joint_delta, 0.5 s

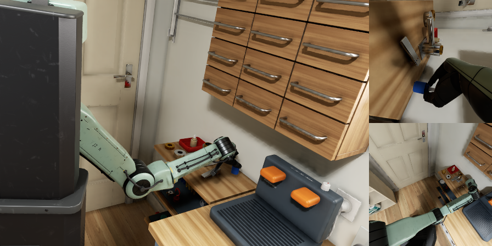R joints 69 34 73 37 -57 -108, 451 -699 86, 18 -79 -59, 97 23 -1, 8, tips 19 36 148, 22 74 150, 8 52 84, -13 48 75. Torso joints 553. Base. Camera -593 -187 701, 90 -21 -38, -16 -97 16

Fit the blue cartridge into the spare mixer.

R347482621132536877492t501513497i501488496m500500493r500501495 B500500500
